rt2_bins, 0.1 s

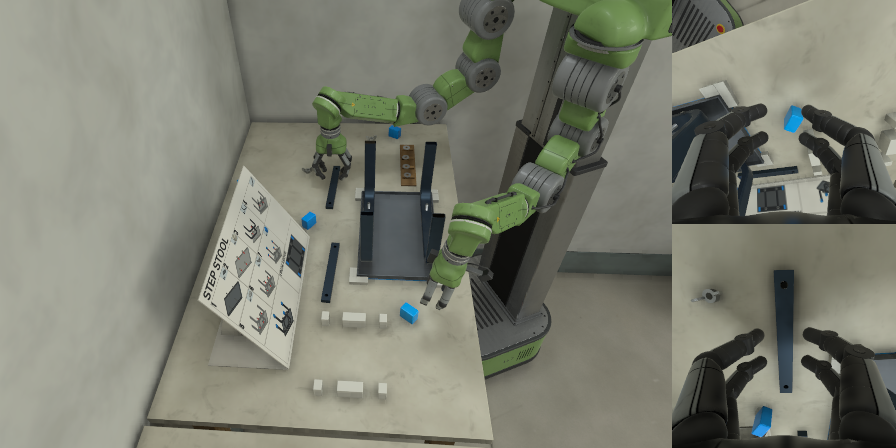R 522 -244 903, 0 0 -100, -89 45 0, 42, tips 19 -29 147, 18 29 147, -18 29 147, -18 -29 147. L 472 328 952, 13 -12 -98, 67 74 0, 37, tips 18 27 146, 18 -27 146, -18 -27 146, -18 27 146. Base. Camera 892 895 1874, -22 -67 -71, -94 35 -4

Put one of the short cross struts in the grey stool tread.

0 128 128 121 128 128 128 169 128 128 128 128 128 128 128 128 128 128 128 128 128 128 128 128 128 128 178 128 128 128 128 128 128 128 128 128 128 128 128 128 128 128
